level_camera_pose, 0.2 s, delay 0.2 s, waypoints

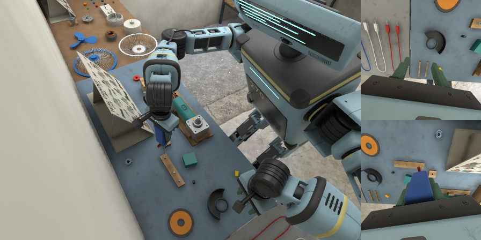R -45 648 412, 0 100 0, -76 0 65, 42. L 231 695 190, 0 100 0, -40 0 92, 56. Base. Camera 861, 2 81 59, 100 -3 0
R489662353500600500424500565042 L558674297500600500460500592056 B500500500

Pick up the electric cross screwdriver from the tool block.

R489663353500600500424500565032 L558674297500600500459500591056
